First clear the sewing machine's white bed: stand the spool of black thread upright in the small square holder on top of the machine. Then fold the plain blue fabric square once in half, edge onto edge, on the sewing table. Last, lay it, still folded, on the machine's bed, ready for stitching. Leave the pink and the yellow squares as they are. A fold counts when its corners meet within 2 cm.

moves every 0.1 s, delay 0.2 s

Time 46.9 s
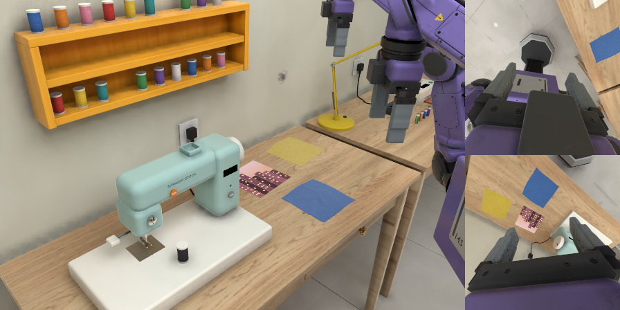C530 R568576525500600500499500400094e619565475 L570583418500600500501500600094e616566359

hold
R498503497500497500500
R493509491500492500496
R487519482500484500500
R479530472500476500497
R473539464500468500500
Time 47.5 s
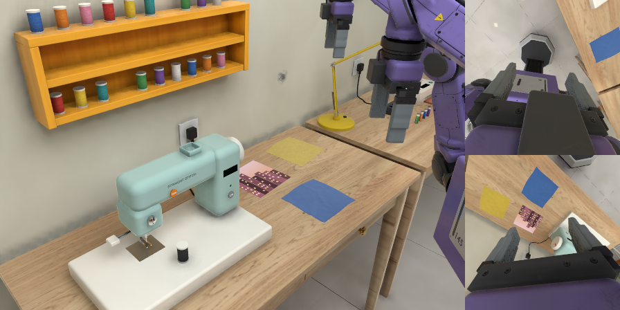C530 R567577524500600500504500400090e619565473 L570583418500600500501500600094e616566359

R468545458500463500497
R466548455500460500500
R465550454500459500496e505502478
R465551454500458501500e511497494
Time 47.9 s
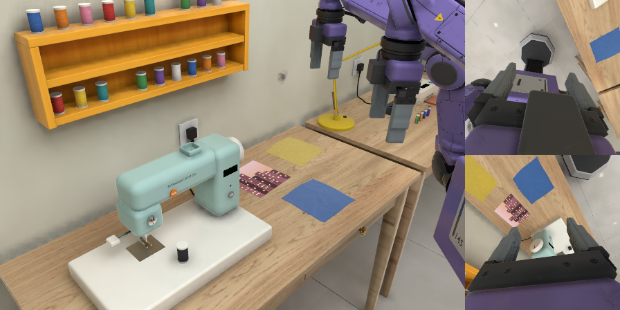C530 R559590512501600500538500408084e618566463 L570583418500600500501500600094e616566359

R464551454500458501497e514493512
R463549453500457501500e511493527
R461548453500457501497e501496534
R459546453500458502500e492500538
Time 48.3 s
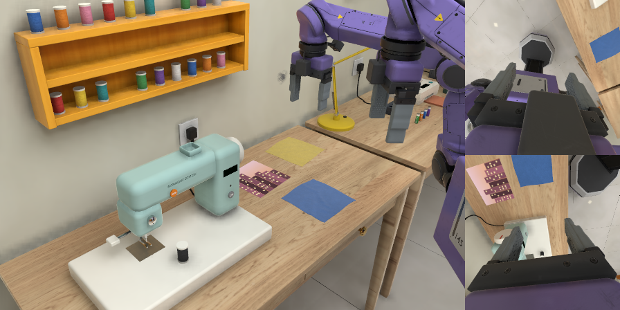C530 R549604499501600500572500430077e621566459 L570583417500600500501500600094e616566359

R457545454501458503500e484504540
R455543456503459507500e480507539
R453542457505460511496e478510537
R451540459507461514500e475514532
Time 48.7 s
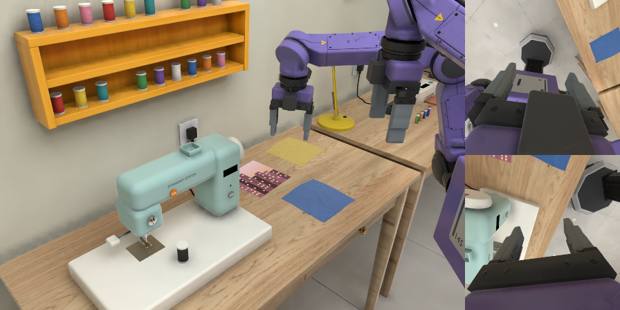C530 R535622483500600502597500477074e619565470 L570583418500600500501500600094e616566359

R450539459509461515497e472516521
R448538460512461515500e469517506
R446537460514462514500e467518492
R445536461515463514500e465520482
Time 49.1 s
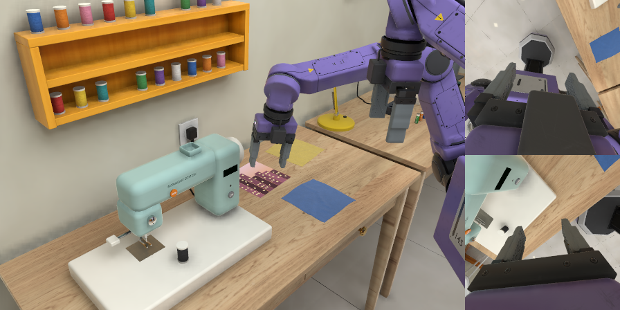C530 R521634471487599506598511515067e611569480 L570583418500600500501500600094e616566359

R445536461517463513496
R445536462519464512500
R445536462521464512497
R446536463522465511500
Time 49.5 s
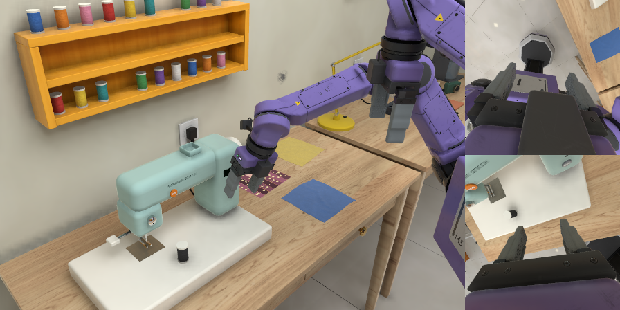C530 R502647456467594513577518561063e599575475 L570583418500600500501500600094e616567359

R447535466523466510500
R451535473520473509500
R456536483514481507500
R464534493508490504500
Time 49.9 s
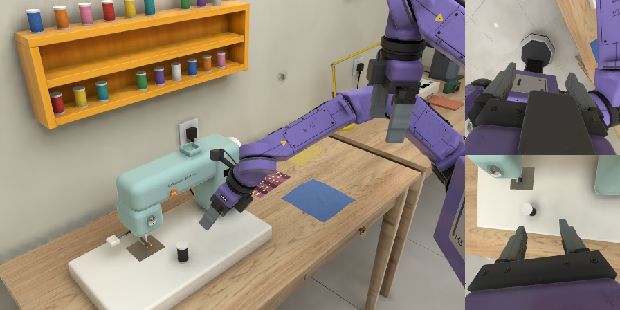C530 R486659444452585519547507588060e588586465 L570583418500600500501500600094e616567359

R473530501504495503500
R482521505
R490512505
hold
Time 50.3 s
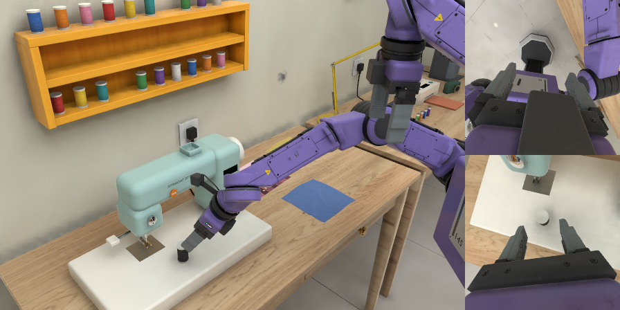C530 R475670441446582520535500594060e580599460 L570583418500600500501500600094e616567359

hold
hold
hold
hold
R499500501
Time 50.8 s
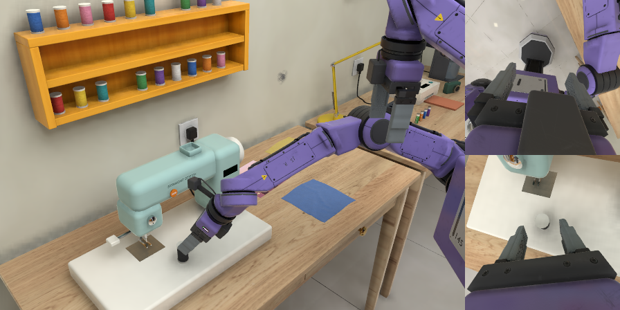C530 R473672442445581520535500594060e578602459 L570583418500600500501500600094e616567359

R496504502
R491509503
R487515505
R485518506
R485518505
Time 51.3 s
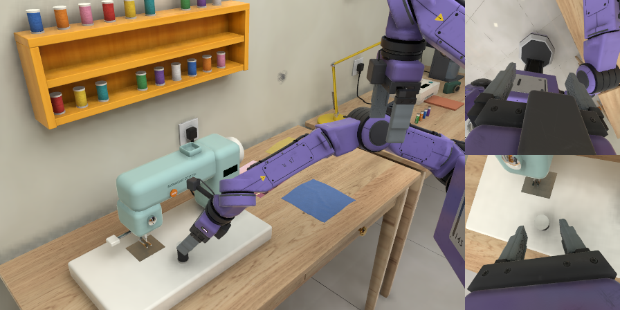C530 R472673442445581520535500594060e577604460 L570583418500600500501500600094e616567359

R487515505500500500500
R491510503
hold
hold
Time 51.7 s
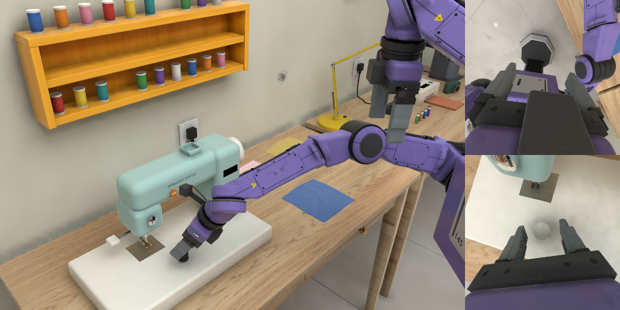C530 R467679444445581520535500594060e574612459 L570583418500600500501500600094e616567359

hold
hold
R500500500500500500497
R500500500500500500497
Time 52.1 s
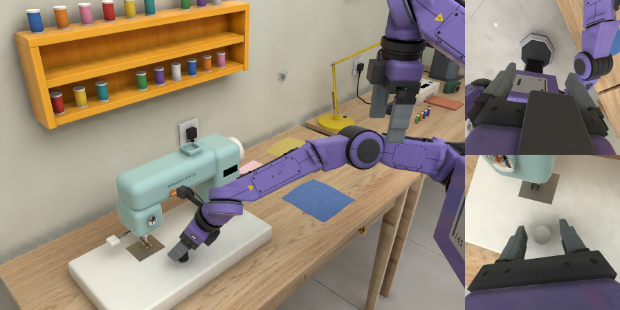C530 R466680444445581520535500594060e573614459 L570583418500600500501500600094e616567359

R500500500500500500497
hold
R500499500500500500497
hold
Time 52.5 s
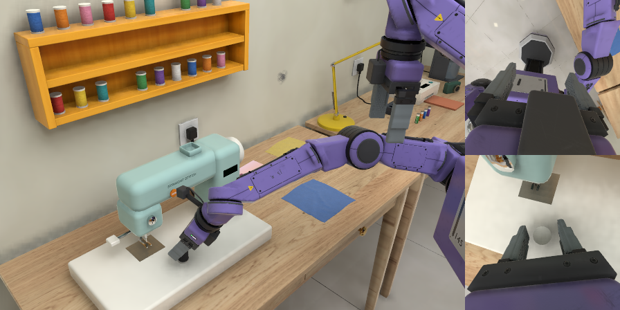C530 R466680444445581520535500594054e573614459 L570583418500600500501500600094e616567359

R500500500500500500497
R500500500
R500500500500500500497
hold
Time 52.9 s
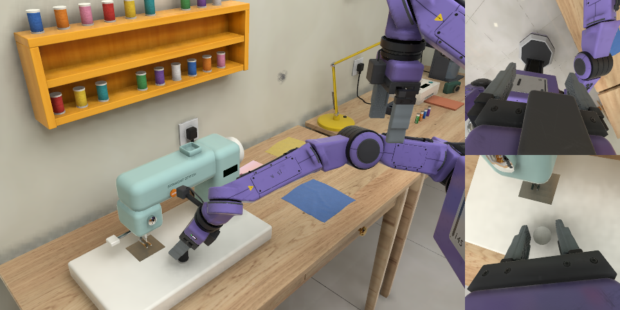C530 R466680444445581520535500594048e573614459 L570583418500600500501500600094e616567359

R500500500500500500497
hold
R500500500500500500497
hold
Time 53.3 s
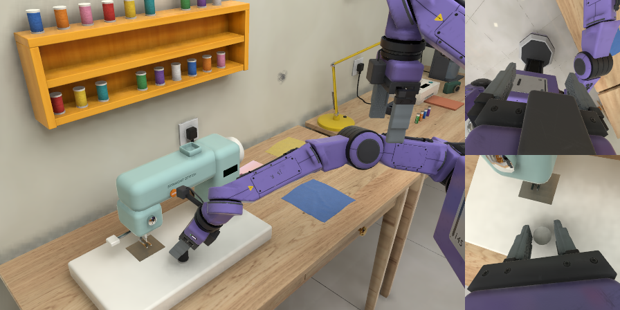C530 R466680444445581520535500594042e573615459 L570583418500600500501500600094e616567359

R500500500500500500497
hold
R500500500500500500497
hold
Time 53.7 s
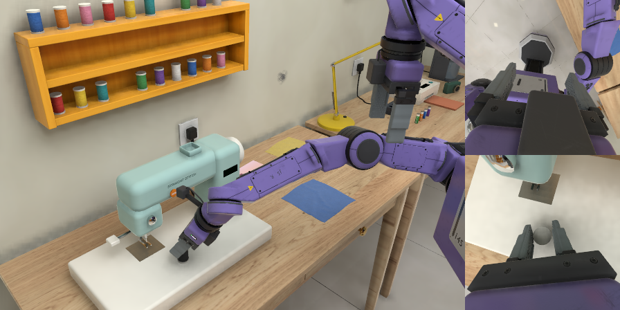C530 R466680444445581520535500594036e573615459 L570583418500600500501500600094e616567359

R501499500500500500497
hold
R500499500500500500497
R500500500
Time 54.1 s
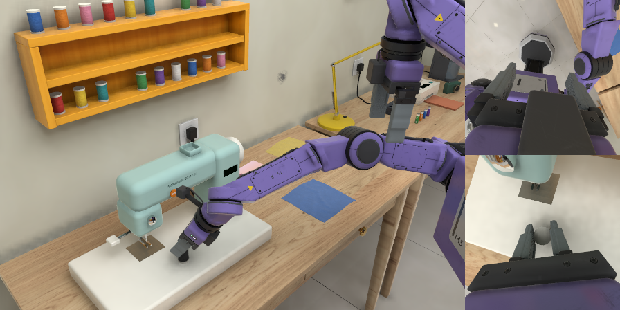C530 R466680444445581520535500594030e573615459 L570583418500600500501500600094e616567359

R500500500500500500497
R500500500500500500497
R500500500500500500497
R500500500500500500497
R500500500500500500497
R500500500500500500497
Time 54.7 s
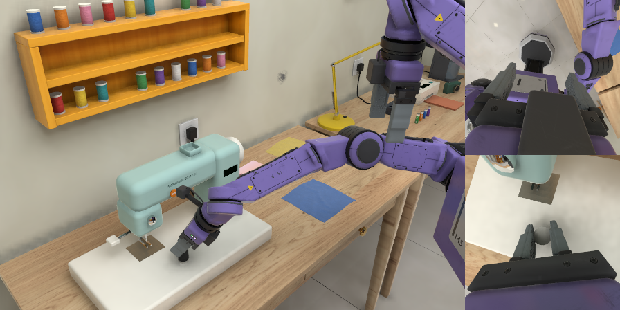C530 R466680444445581520535500594029e573615459 L570583418500600500501500600094e616567359

R500498499500500500497
R502490498500500500497
R503478497500500500497
R507460499500500500497e509473499
R512444502500500500497
R521434513500498500497
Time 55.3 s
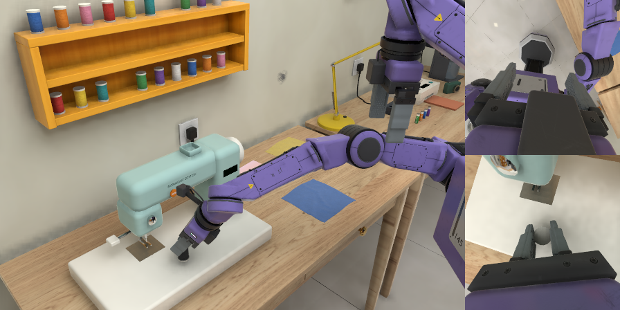C530 R466678444445581520535500594029e574613459 L570583418500600500501500600094e616567359

R529431525500495499497
R536433536500492499497
R539436542500491499497
R541438545500491499500
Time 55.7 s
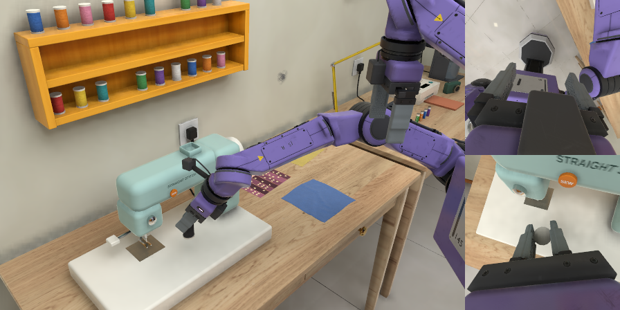C530 R471659447444581519533500594029e580598463 L570583417500600500501500600094e616567359

R541438546500491499500e548458546
R538438548500490499500e547467546
R533440550500490499500
R517446551500491499500
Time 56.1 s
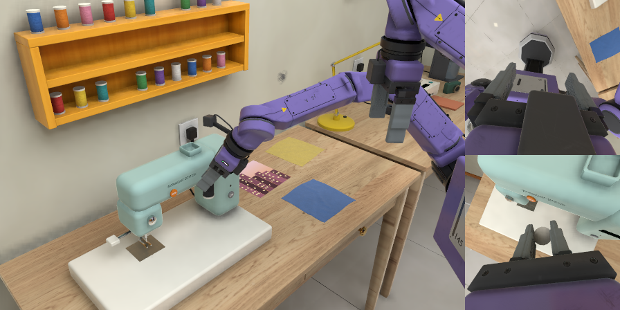C530 R483638461443581514523500597029e594580478 L570583418500600500501500600094e616567359

R500454549500492500500
R488466541500494500500
R483478530501496500500
R487488517
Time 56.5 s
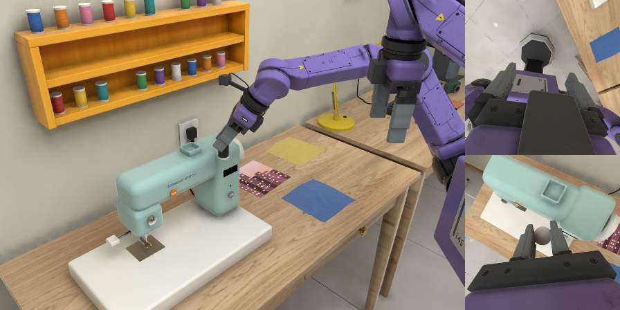C530 R491620477442581508513500599029e604575491 L570583418500600500501500600094e616566359

hold
R498497502500499501500
hold
R500499501
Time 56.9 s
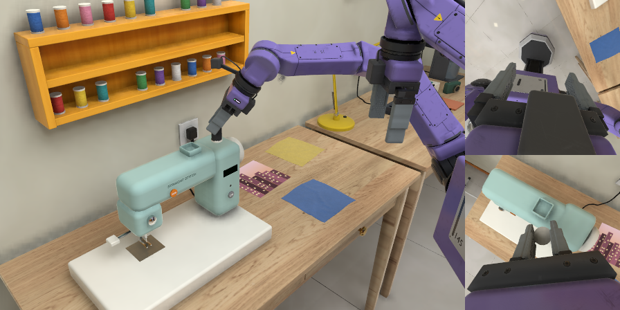C530 R486615484442581506510500600029e601578493 L570583418500600500501500600094e616566359

R500500501500500500500
R495500501
R486500501
R476501502
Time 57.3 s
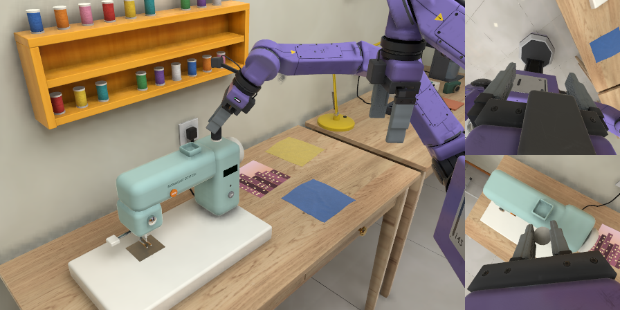C530 R486614485441581506509500600029e601578494 L570583418500600500501500600094e616566359

R466502504
R462503506
R463505505
R471508504
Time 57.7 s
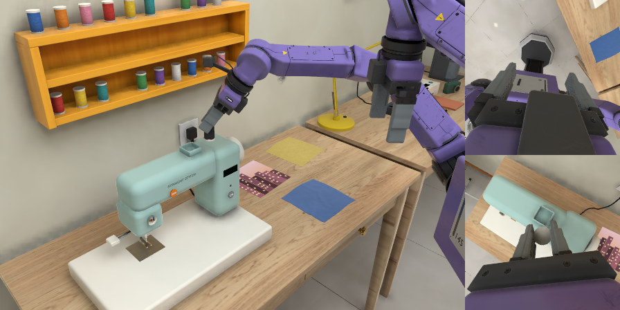C530 R480614485442581506509500600029e594583491 L570583418500600500501500600094e616566359

R481512502
R490514501
R495515500
R498516501
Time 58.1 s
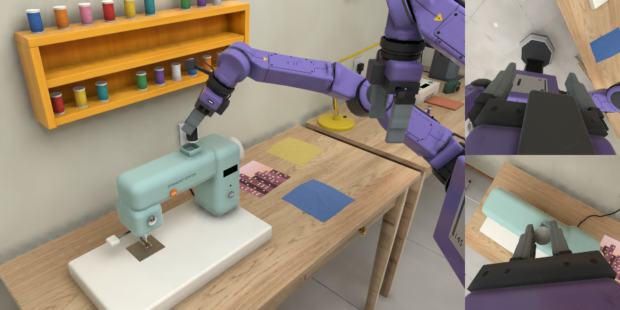C530 R470617487442581506509500600029e583594484 L570583418500600500501500600094e616566359

R500516500
R500513500
R501508500
hold
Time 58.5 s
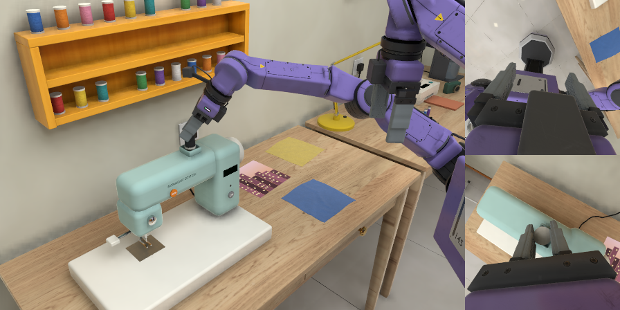C530 R468622487442581506509499600029e583595486 L570583418500600500501500600094e616566359

hold
hold
hold
R500500500500500500525
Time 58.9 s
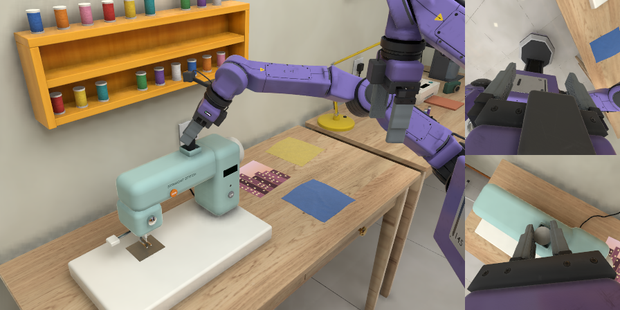C530 R469624487442581506509500600029e583594487 L570583418500600500501500600094e616566359

hold
hold
hold
hold
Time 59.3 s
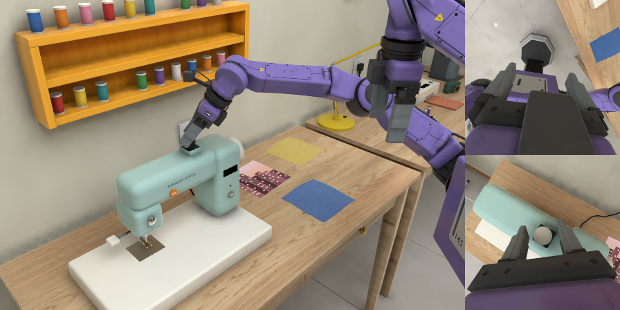C530 R469624487442581506509500600054e583594487 L570583418500600500501500600094e616566359

hold
R503495499
R508488499
R517477498
R526468498e524472505
R538469499501499498500
R550481501502496495500
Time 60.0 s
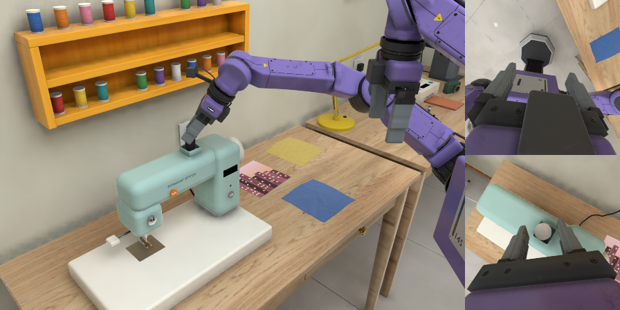C530 R470621486442581506509499600054e585592488 L570583418500600500501500600094e616566359

R561501505504492492500
R568521509506489490500
R573535510506487488497
R576542511506486487500e553487533
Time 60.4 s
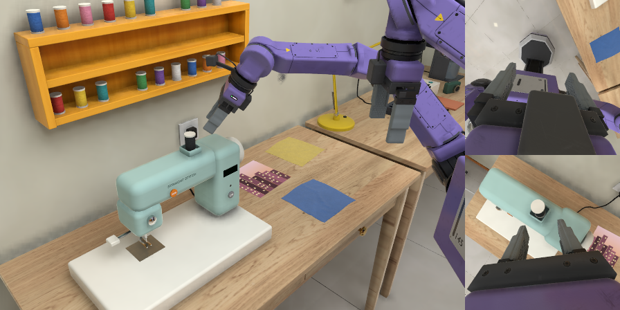C530 R487615487445583506504496600054e598580493 L570583417500600500501500600094e616566359

R577545511506486486500e551492531
R576547512506486485500e548499532
R574549512505485485500e540522553
R571549513504485486500e531550571
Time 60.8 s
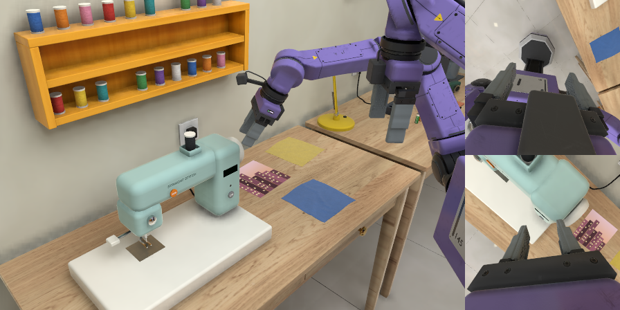C530 R511627491455589504489489599051e616575505 L570583418500600500501500600094e616567359

R567549515504485487497e524575580
R565549518504486487500e521592575
R565551520504486488497e520602562
R565553521503485488500e521613547
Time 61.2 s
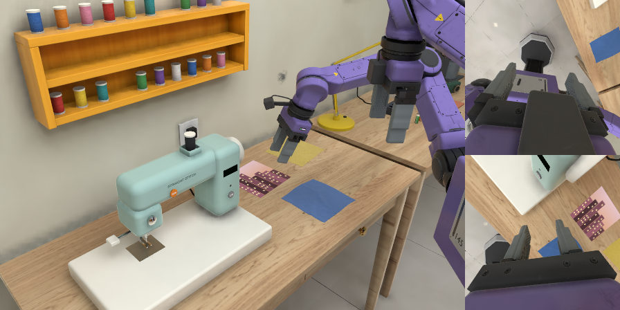C530 R534643496468595502470488595048e627587524 L570583418500600500501500600094e616567359

R563556522503485487497
R562558522502485487500e525616515
R561559523501485487497e535597501
R562559526501486487500e550572493
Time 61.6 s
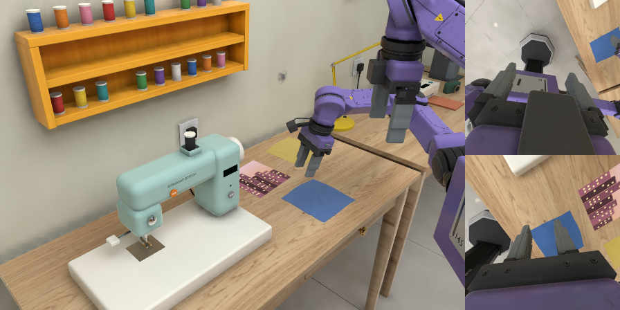C530 R554660503480598502453489588042e634622543 L570583418500600500501500600094e616567359

R561557527501487487497e556551488
R556553525502488488500
R546548521501489489497
R532543515
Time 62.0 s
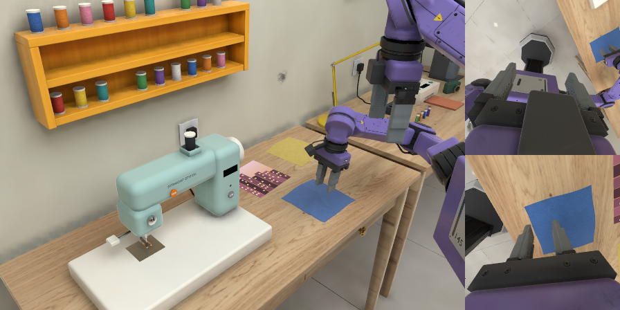C530 R572679510492600499438496579036e647650542 L570583418500600500501500600094e616566359

R520539509501496495497
R510534505
R505527502
hold
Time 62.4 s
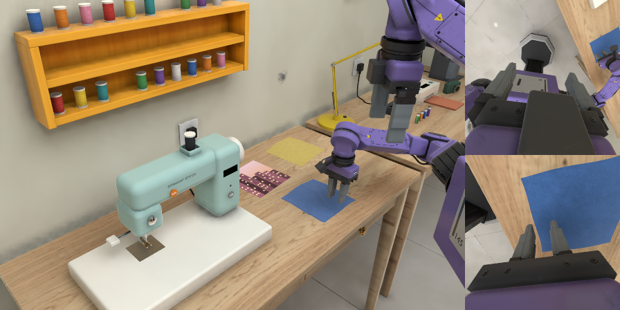C530 R582692515499600500432500573030e660657538 L570583418500600500501500600094e616567359

R501508500
hold
R500501500500500500497
hold
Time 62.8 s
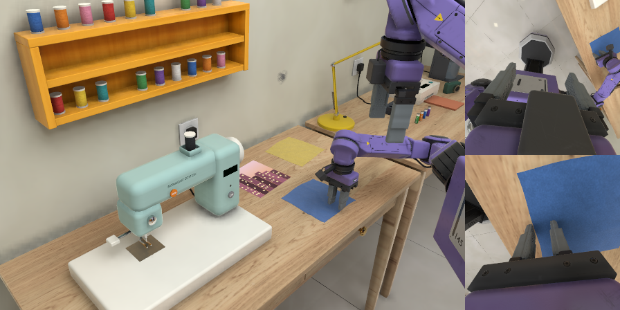C530 R583698515500600500432500573030e662659537 L570583418500600500501500600094e616567359

hold
hold
R499500499
R497501496
